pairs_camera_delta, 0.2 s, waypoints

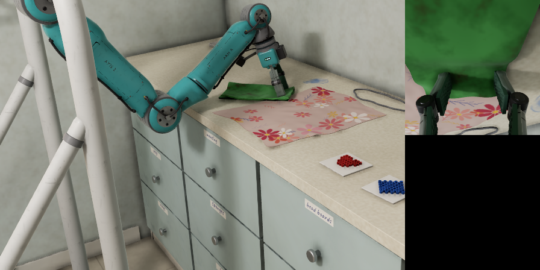R 242 -141 1715, 38 88 29, 27 -41 87, 53. Camera 600, -9 -91 -40

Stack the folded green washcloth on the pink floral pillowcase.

position x=-1 y=+4 z=+1 rotation rx=+0.2 ry=-0.4 rz=+0.8 grip=-10
